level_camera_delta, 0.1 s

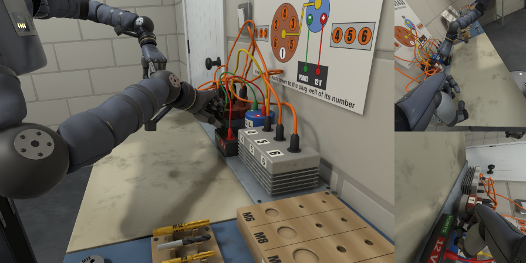R 60 258 671, 76 65 -1, 1 1 100, 0, tips 18 36 108, 18 57 110, 7 45 63, -10 43 56, -22 42 51. L -184 179 946, -15 98 -10, -53 0 85, 11, tips 17 -29 106, 18 -65 107, 7 -44 74, -10 -40 66, -22 -39 59. Base. Camera 321, -2 37 93, 100 6 0

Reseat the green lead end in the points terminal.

R499495500500500499501t503524482i506476480m500500501r500500500l500500500 L499500499500500500501t500500500i500500500m500500499l500500500 B500500500
